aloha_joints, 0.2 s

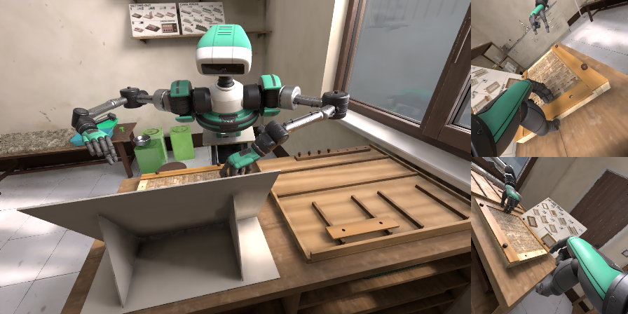R joints 107 122 -87 113 151 -55 -71, 419 -434 113, 36 32 -88, 66 58 48, 50, tips 15 2 124, 15 91 125, 6 44 74, -9 40 66, -21 40 59. L joints 111 47 -95 109 115 -44 -36, 497 -3 36, 3 -19 -98, -6 98 -19, 43, tips 15 -17 124, 24 -75 125, 7 -76 126, -10 -40 62, -21 -39 56. Torso joints 107. Base. Camera 1109 -35 476, -87 5 -49, 9 100 -4
[1.929, 0.817, -1.652, 1.907, 2.010, -0.762, -0.631, 0.45, 0.015, -0.017, 0.124, 0.024, -0.075, 0.125, 0.007, -0.076, 0.126, -0.010, -0.040, 0.062, -0.021, -0.039, 0.056, 1.870, 2.132, -1.527, 1.964, 2.632, -0.966, -1.237, 0.53, 0.015, 0.002, 0.124, 0.015, 0.091, 0.125, 0.006, 0.044, 0.074, -0.009, 0.040, 0.066, -0.021, 0.040, 0.059, 0.107, 0.000, 0.000, 0.000]

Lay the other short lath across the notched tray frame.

[1.933, 0.818, -1.648, 1.909, 2.013, -0.767, -0.628, 0.44, 0.015, -0.018, 0.124, 0.024, -0.075, 0.125, 0.007, -0.076, 0.126, -0.010, -0.040, 0.065, -0.021, -0.039, 0.059, 1.870, 2.132, -1.527, 1.964, 2.632, -0.966, -1.237, 0.52, 0.015, 0.002, 0.124, 0.015, 0.091, 0.125, 0.006, 0.044, 0.075, -0.009, 0.040, 0.066, -0.021, 0.040, 0.059, 0.107, 0.000, 0.000, 0.000]
